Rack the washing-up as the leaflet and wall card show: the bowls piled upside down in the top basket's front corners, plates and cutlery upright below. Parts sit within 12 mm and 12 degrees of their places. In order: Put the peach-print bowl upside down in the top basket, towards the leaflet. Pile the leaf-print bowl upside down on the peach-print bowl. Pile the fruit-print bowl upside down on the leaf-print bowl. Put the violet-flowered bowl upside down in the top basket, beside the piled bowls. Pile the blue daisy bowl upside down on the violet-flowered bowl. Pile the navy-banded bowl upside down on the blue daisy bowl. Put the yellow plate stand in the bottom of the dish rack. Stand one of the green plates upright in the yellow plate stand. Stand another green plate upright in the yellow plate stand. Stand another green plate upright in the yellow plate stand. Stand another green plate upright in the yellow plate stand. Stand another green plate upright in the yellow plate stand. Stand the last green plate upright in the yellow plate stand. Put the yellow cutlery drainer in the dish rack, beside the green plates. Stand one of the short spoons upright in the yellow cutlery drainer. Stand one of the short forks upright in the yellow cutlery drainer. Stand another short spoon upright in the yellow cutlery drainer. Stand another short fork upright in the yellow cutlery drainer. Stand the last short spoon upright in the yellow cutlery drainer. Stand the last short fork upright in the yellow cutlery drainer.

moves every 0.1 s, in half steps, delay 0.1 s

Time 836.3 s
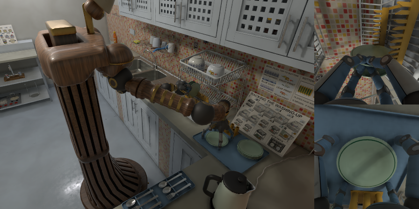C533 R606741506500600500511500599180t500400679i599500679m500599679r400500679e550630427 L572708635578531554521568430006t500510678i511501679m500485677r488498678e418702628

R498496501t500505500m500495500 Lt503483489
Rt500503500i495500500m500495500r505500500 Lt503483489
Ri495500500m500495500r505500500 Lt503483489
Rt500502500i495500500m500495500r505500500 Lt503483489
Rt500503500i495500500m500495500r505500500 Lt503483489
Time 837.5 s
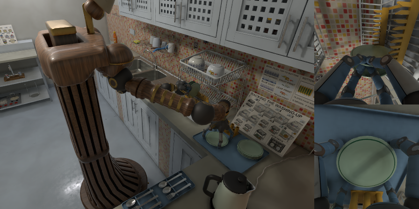C533 R606741506500600500511500599155t500411679i587500679m500586678r413500679e550630428 L572708635578531554521568430006t500510678i511501679m500485677r488498678e418702628

Rt500517500i472500500m500472500r527500500 Lt503483489
Lt503483489
R498498501m500474499 Lt503483489
Lt503483489
R498500501 Lt503483489
Lt503483489
R496498501 Lt503483489
R496500501 Lt503483489m505508495
Lt503483489
Lt503483489
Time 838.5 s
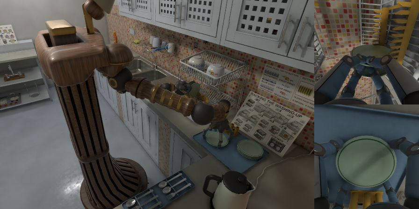C533 R606741506500600500511500599152t500412679i586499679m500584679r414499679e550630428 L572708635578531554521568430006t500510678i511501679m500485677r488498678e418702628

Lt503483489
Lt503483489
Lt503484490i481501488m504508496r518508489
R496492499 Lt501492495i491501495m502504498r509504495
R496480499 L496496499t500501500i501500500m500499500r500501500
R496454499 Lr499500500
R494430502502500499500r526502499e503462490 L494498500t500502500i502500500m501498500r498501500
R489422510508500499500 L493498498t500501499i502500499m501498499r498501499
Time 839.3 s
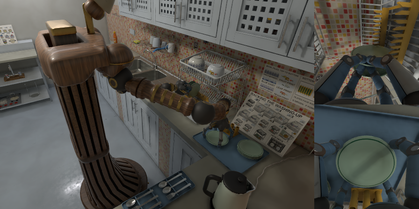C533 R606735506500600500511500599152t500412679i586499679m500584679r414499679e549625425 L572708635578531554521568430010t500513679i513501680m499483677r486497679e418702628

R483428523515498499500 L492496496t500503499i503500499m501497499r497501499
R476446539522496496500 L488494491t500508500i509500500m500491501r493502500
R466462553530496495500e480516469 L478492487t500508500i509499500r493502500
R461472561534496494500 L464486477t500505501i506499500m500494502r495502501
